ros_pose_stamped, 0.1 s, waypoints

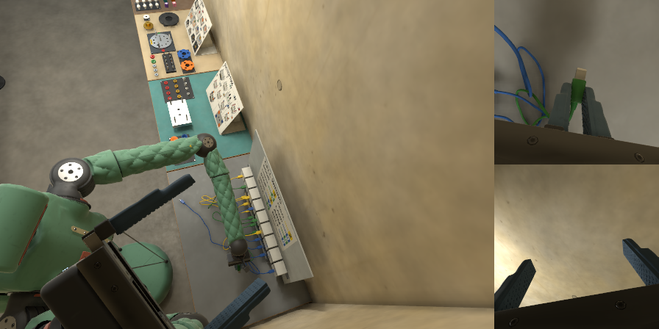R 635 -122 2211, 77 64 0, 59 -72 -36, 110. L 740 -15 980, 7 -34 -94, -98 -22 0, 15. Base. Camera 636 -172 2463, 9 45 -89, 100 -1 10
right_pose: {position: {x: 0.6351, y: -0.1222, z: 2.2108}, orientation: {x: -0.698, y: -0.113, z: -0.610, w: 0.358}}
right_gripper: {position: 0.1100}
left_pose: {position: {x: 0.7398, y: -0.0154, z: 0.9799}, orientation: {x: 0.769, y: -0.614, z: 0.135, w: 0.111}}
left_gripper: {position: 0.0147}
base: {forward: 0.0000, left: 0.0000, turn_left: 0.000}

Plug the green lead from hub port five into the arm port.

right_pose: {position: {x: 0.6352, y: -0.1229, z: 2.2107}, orientation: {x: -0.701, y: -0.112, z: -0.608, w: 0.355}}
left_pose: {position: {x: 0.7539, y: -0.0123, z: 0.9850}, orientation: {x: 0.848, y: -0.501, z: 0.147, w: 0.090}}
left_gripper: {position: 0.0000}
